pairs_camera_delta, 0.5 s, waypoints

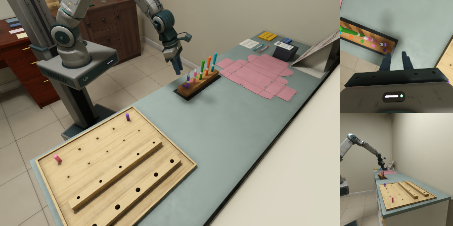R 45 -206 843, 31 72 62, -32 69 -64, 29. Camera 657, 2 -68 -73

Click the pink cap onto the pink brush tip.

position x=-156 y=+108 z=-72 rotation rx=-0.6 ry=+15.8 rz=+17.7
